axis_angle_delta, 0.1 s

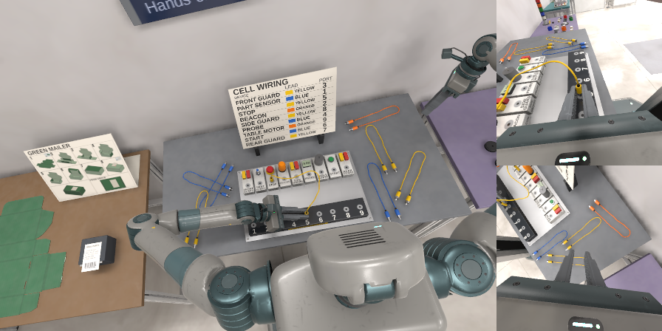R 600 -485 278, 0 29 -96, 71 -67 -21, 26. L 361 8 70, 0 -84 -55, -100 0 0, 13. Base. Camera 29 108 1163, 47 7 -88, -13 -98 -15

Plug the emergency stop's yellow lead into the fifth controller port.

right position: 0.0 0.0 0.0
left position: 0.0 0.1 -1.5; gripper: 0.0
base: 0.0 0.0 0.0
